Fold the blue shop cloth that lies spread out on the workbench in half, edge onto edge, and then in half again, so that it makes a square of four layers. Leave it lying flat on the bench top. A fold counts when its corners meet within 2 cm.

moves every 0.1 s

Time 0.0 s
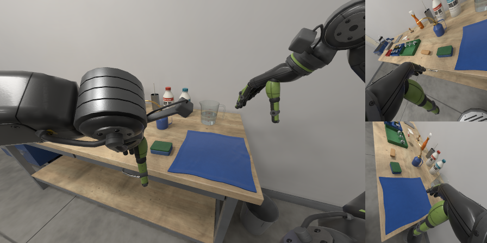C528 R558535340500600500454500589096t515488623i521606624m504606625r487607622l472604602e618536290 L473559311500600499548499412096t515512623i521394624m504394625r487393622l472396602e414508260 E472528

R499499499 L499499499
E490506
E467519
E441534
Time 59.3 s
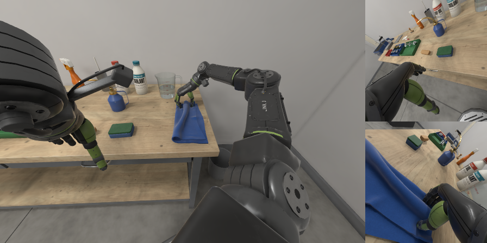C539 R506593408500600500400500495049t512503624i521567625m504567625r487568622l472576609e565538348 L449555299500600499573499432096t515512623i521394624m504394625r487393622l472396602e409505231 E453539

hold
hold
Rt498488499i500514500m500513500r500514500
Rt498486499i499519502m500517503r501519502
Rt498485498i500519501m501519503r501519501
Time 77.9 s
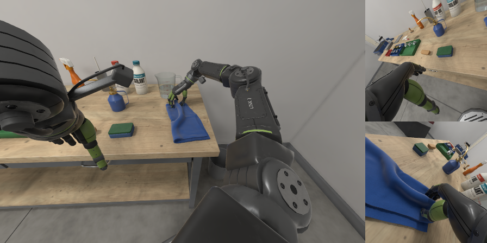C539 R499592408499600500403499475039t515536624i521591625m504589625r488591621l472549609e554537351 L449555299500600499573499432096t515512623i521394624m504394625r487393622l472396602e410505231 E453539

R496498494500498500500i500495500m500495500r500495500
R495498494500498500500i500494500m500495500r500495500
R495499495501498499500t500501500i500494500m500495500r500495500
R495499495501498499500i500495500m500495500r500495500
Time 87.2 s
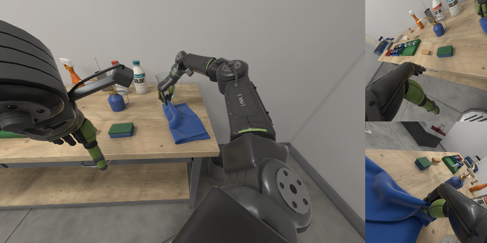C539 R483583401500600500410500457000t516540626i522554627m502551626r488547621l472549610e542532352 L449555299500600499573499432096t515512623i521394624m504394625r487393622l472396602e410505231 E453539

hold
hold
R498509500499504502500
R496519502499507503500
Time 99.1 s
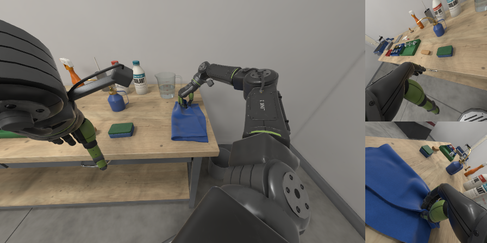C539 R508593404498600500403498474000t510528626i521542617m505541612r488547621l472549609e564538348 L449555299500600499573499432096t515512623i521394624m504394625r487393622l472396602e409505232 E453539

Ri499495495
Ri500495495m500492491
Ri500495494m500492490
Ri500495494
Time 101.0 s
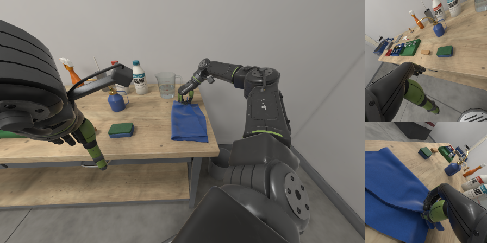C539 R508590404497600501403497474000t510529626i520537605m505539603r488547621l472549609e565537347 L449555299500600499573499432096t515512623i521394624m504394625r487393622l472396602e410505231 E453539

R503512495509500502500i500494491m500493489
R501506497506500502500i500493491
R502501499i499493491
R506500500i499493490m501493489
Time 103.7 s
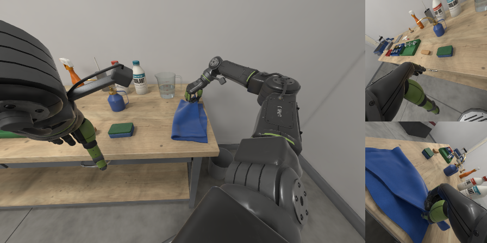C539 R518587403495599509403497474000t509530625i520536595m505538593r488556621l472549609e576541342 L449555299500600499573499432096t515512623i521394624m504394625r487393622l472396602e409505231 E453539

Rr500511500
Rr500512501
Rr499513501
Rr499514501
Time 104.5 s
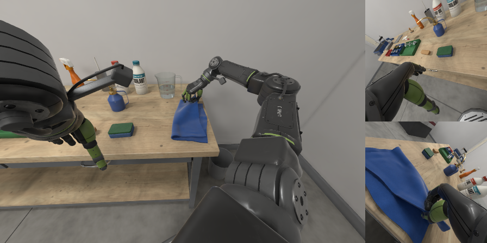C539 R518587403495599509403497474000t509530625i520536595m505538593r487584621l472549609e576541342 L449555299500600499573499432096t515512623i521394624m504394625r487393622l472396602e409505231 E453539

R498498498500502492500
R497499498500503484500e485480504
R495498498500504481500
R495498499500504481500
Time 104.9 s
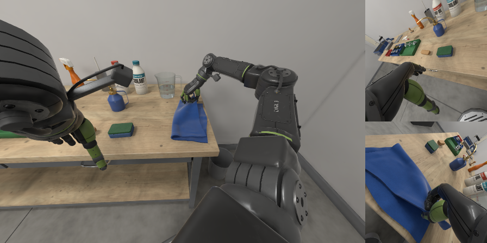C539 R517587403514599509404515478000t509530625i520536595m505538593r487585621l472549609e571534344 L449555299500600499573499432096t515512623i521394624m504394625r487393622l472396602e409505231 E453539

R496500499500504482500
R497501499500504483500
R498507498500502489500
R499512498
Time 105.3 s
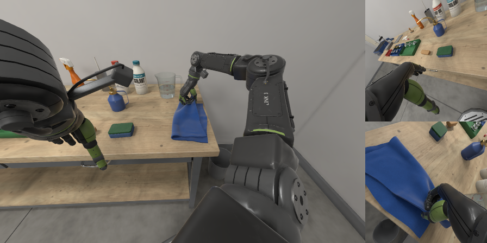C539 R517588403537593507409538482000t509530625i520536595m505538592r487585621l472549609e562528346 L449555299500600499573499432096t515512623i521394624m504394625r487393622l472396602e410505231 E453539

R501509498
R500502499
R493499498
R487499497
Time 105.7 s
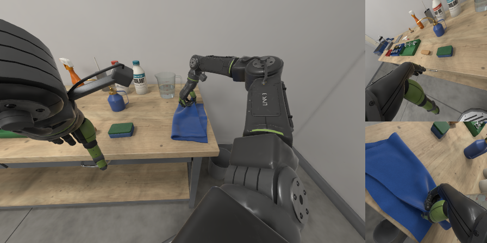C539 R516590403537593507409538482000t509530625i520536595m505538592r487584621l472549609e561528346 L449555299500600499573499432096t515512623i521394624m504394625r487393622l472396602e409505231 E453539

R484499496
R483499496
R484499496
R485499497
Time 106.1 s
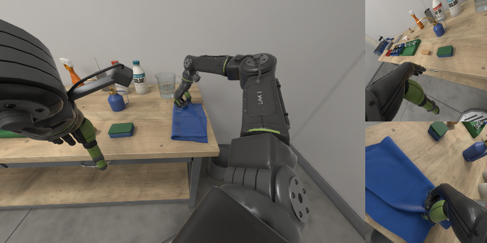C539 R509591402537593507409538482000t509530625i520536595m505538592r487583621l472549609e557527347 L449555299500600499573499432096t515512623i521394624m504394625r487393622l472396602e410505231 E453539

R491498498
hold
R500499498
hold
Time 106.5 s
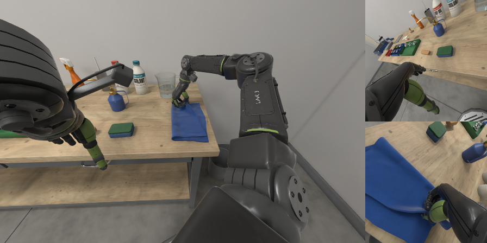C539 R506590401537593507409538482000t509530625i520536595m505538592r487583621l472549609e555527348 L449555299500600499573499432096t515512623i521394624m504394625r487393622l472396602e410505231 E453539

hold
hold
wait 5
R501488497499501507500
R502477494498502513500
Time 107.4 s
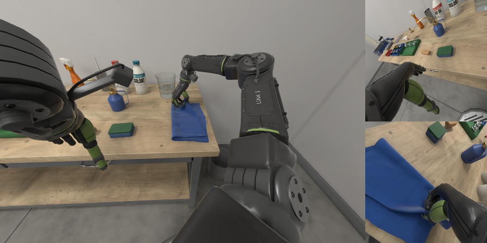C539 R506589401533594507408534482000t509530625i520536595m505538592r487584621l472549609e558527347 L449555299500600499573499432096t515512623i521394624m504394625r487393622l472396602e410505231 E453539

R505474492497503516500
R508476492497504516500
R512480494498505515500
R515486496498505513500
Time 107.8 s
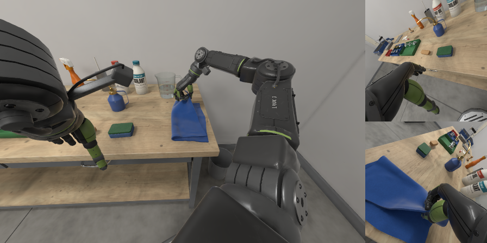C539 R509580398510599502401511487000t509530625i520536595m505538592r487584621l472549609e570532344 L449555299500600499573499432096t515512623i521394624m504394625r487393622l472396602e410505231 E453539

R517496499498504510500
R518505500499504506500
R517512501500504502500
R515515502500503500500
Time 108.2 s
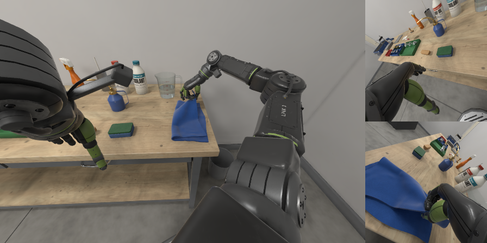C539 R516581399500600500400500494000t509530625i520536595m505538592r487584621l472549609e578540341 L449555299500600499573499432096t515512623i521394624m504394625r487393622l472396602e409505231 E453539

R509509501
hold
R500499499
hold
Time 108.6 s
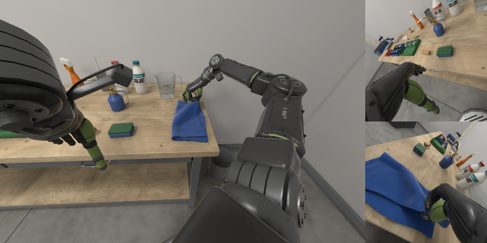C539 R518584399500600500400500495000t509530625i520536595m505538592r487584621l472549609e579541341 L449555299500600499573499432096t515512623i521394624m504394625r487393622l472396602e409505231 E453539

hold
hold
R508505499500500502500
R516513499500500504500
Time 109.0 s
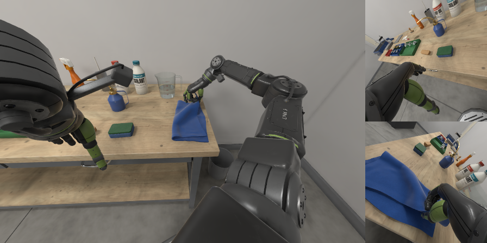C539 R520586399499600500400499495000t509530625i520536595m505538592r487584621l472549609e580543340 L449555299500600499573499432096t515512623i521394624m504394625r487393622l472396602e410505231 E453539

R519516500500500505500
R518515500500500505500
R511509499
hold
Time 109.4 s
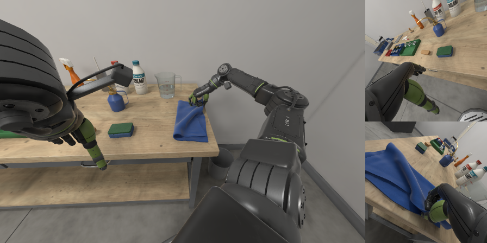C539 R526592400493600500400493495000t509530625i520536595m505538592r487584621l472549609e584550338 L449555299500600499573499432096t515512623i521394624m504394625r487393622l472396602e409505231 E453539

hold
hold
hold
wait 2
Rt502500498
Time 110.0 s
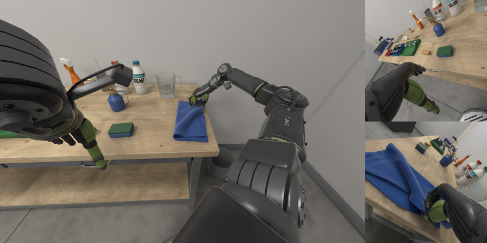C539 R526592400493600500400493495000t509530625i520536595m505538592r487584621l472549609e584550338 L449555299500600499573499432096t515512623i521394624m504394625r487393622l472396602e409505231 E453539

Rt500485498
Rt498475499
hold
hold
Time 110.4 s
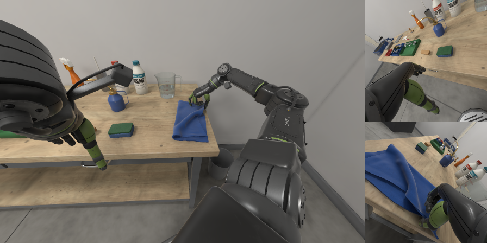C539 R526592400493600500400493495010t507507624i519531588m505533587r487584621l472549609e584550338 L449555299500600499573499432096t515512623i521394624m504394625r487393622l472396602e409505231 E453539

hold
hold
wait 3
R502485499t508507500i502530532m499531533r500498500l498520502
R503473498500501500500t508502500i502555538m499552538r500503500l499537501
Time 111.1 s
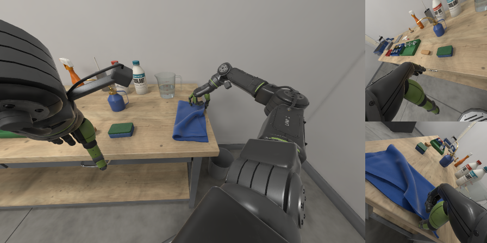C539 R526590400493600500400493495015t509506624i520534596m505537596r487584621l471553610e584550338 L449555299500600499573499432096t515512623i521394624m504394625r487393622l472396602e409505231 E453539

R504474494500507500500i501547528m499548529l502529501
R504484489499513499500i500530507l502519498
R504489488499516499500i500510500m500509501l502508498
R504490488499517499500
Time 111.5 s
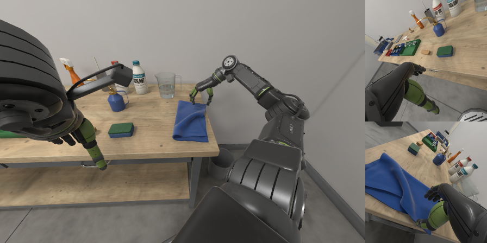C539 R528582397494600500401494512063t515507624i521585625m504585625r487587621l472586610e588558335 L449555299500600499573499432096t515512623i521394624m504394625r487393622l472396602e409505231 E453539

R503490487499517499500i500502500
R503491486500517499500
R503493485500517499500
R502495485499517500500e505516491
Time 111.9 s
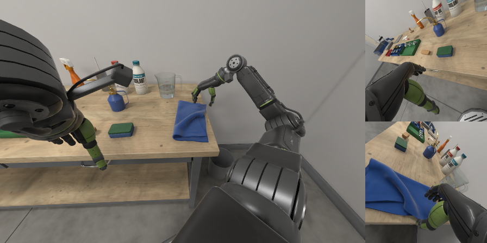C539 R529578391495600501407495537065t515506624i521587625m504587625r487587621l473589609e590569332 L449555299500600499573499432096t515512623i521394624m504394625r487393622l472396602e409505231 E453539

R501497485499517500500
R501499484499517499500
R500500484499516499500
R499500484499516499500
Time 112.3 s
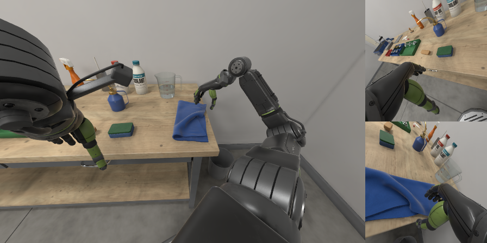C539 R530578385496600502420496560065t515506624i521587625m504587625r487587621l473589609e591575328 L449555299500600499573499432096t515512623i521394624m504394625r487393622l472396602e409505231 E453539

R499500484499517499500
R499500484499517499500
R498500484499517499500
R498501484499517499500
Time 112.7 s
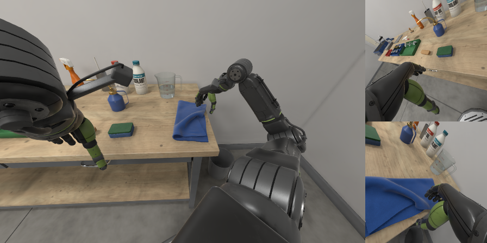C539 R530578379497600502438497579065t515506624i521587625m504587625r487587621l473589609e592579326 L449555299500600499573499432096t515512623i521394624m504394625r487393622l472396602e409505232 E453539

R498501485499517499500
R498500485499516500500
R498500484499516499500
R499501484499517499500
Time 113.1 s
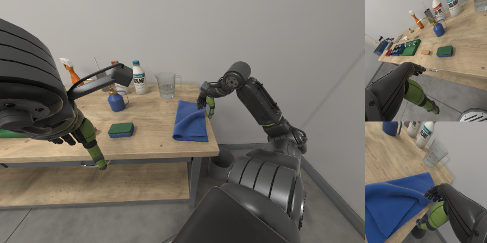C539 R529579372498600501460498592065t515506624i521587625m504587625r487587621l473589609e592579325 L449555299500600499573499432096t515512623i521394624m504394625r487393622l472396602e409505232 E453539

R498502485499517499500
R498504486499517499500
R499506486499517499500
R499507487499517499500e502490502
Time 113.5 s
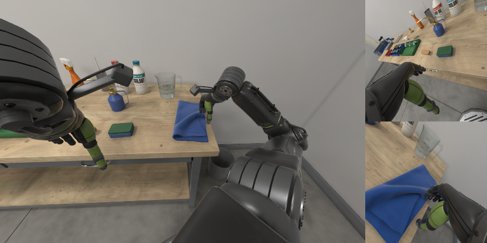C539 R529581366499600501485499599065t515506624i521587625m504587625r487587621l473589609e592576326 L449555299500600499573499432096t515512623i521394624m504394625r487393622l472396602e409505232 E453539

R499508488499517499500e503485502
R498508489499516499500e504482503
R499505492500510500500
R499500497500503500500
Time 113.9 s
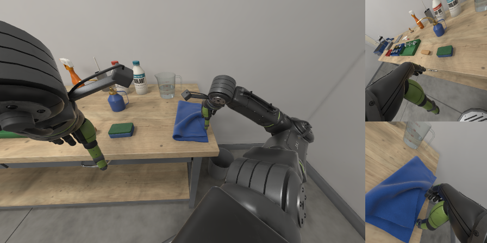C539 R528584362500600500506500600065t515506624i521587625m504587625r487587621l473589609e593571327 L449555299500600499573499432096t515512623i521394624m504394625r487393622l472396602e409505232 E453539

hold
hold
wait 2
R499499499
R498500499
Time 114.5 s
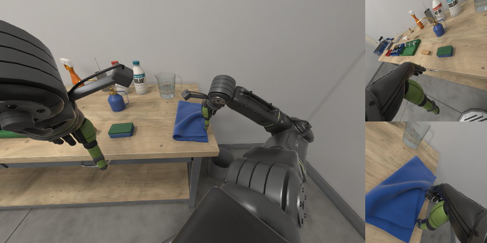C539 R528584362500600500507500600065t515506624i521587625m504587625r487587621l473589609e593570327 L449555299500600499573499432096t515512623i521394624m504394625r487393622l472396602e409505232 E453539

hold
R499499499
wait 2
Rt517517500i500507500m500511500
Rt519518500
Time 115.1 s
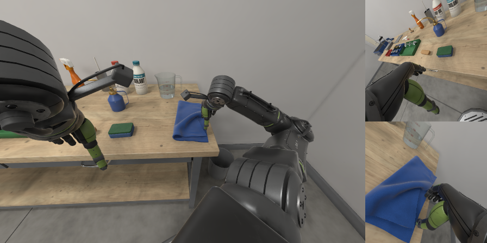C539 R528584362500600500507500600064t519509624i521588625m504589625r487587621l473589609e593570328 L449555299500600499573499432096t515512623i521394624m504394625r487393622l472396602e409505232 E453539

Ri500506501
Ri500505500
Rt501502500
hold
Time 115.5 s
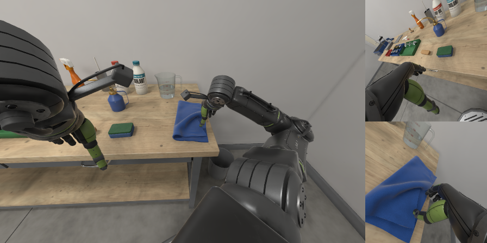C539 R528584362500600500507500600058t534524624i521597625m504597625r487587621l473589609e593570328 L449555299500600499573499432096t515512623i521394624m504394625r487393622l472396602e409505232 E453539

hold
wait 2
R501504495499499495500
R502510491498498489500
R501513489497497487500
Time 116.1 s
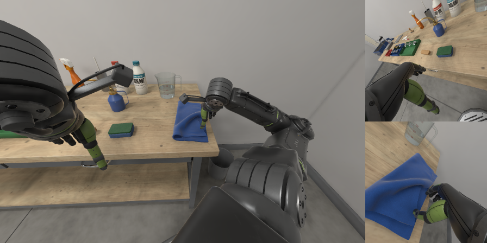C539 R529587360508600498505501600058t534524624i521597625m504597625r487587621l473589609e593568329 L449555299500600499573499432096t515512623i521394624m504394625r487393622l472396602e409505232 E453539

R501513490497497488500
R501514493499498492500e501493501
R500515497e503500497
R499510499e503503497
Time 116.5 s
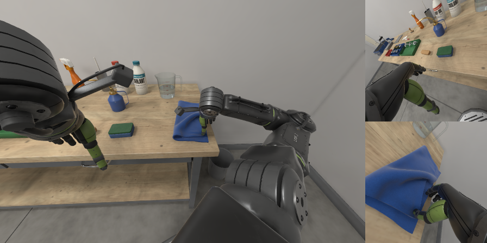C539 R530592358519598497503502600058t533524624i521597625m504597625r487587621l473589609e593565330 L449555299500600499573499432096t515512623i521394624m504394625r487393622l472396602e410505232 E453539

R500508499499500500500e502504497
Re502503497
hold
hold
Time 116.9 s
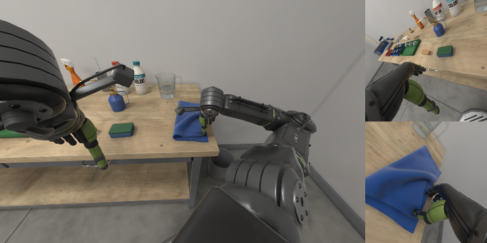C538 R529592358518598496502503600057t532525624i521597625m504597625r487587621l473589609e593565330 L449555299500600499573499432096t515512623i521394624m504394625r487393622l472396602e410505233 E453539

R501506500499500499500
R501505500497500499500
hold
hold
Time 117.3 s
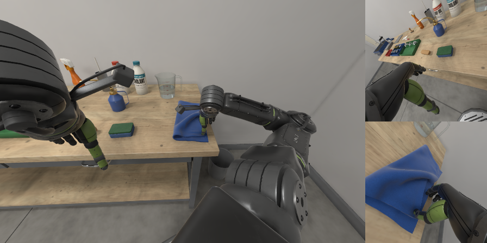C538 R530592358518598494502506600058t533525624i521597625m504597625r487587621l473589609e593565330 L449555299500600499573499432096t515512623i521394624m504394625r487393622l472396602e410505233 E453539

hold
R500505499t502484499
hold
Rt502485500
